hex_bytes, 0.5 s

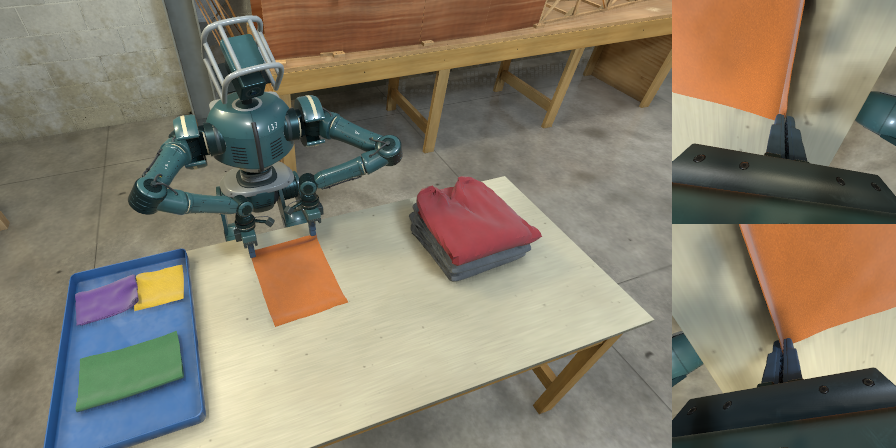R -302 1104 973, 4 99 -13, 32 -14 -94, 2. L -87 1088 1067, 4 99 -14, -32 14 94, 2. Base. Camera 1938, 0 70 71, 100 0 0

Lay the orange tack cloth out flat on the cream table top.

7FC787873896801805FFF7ED8EC8F57638027FFF34800800800
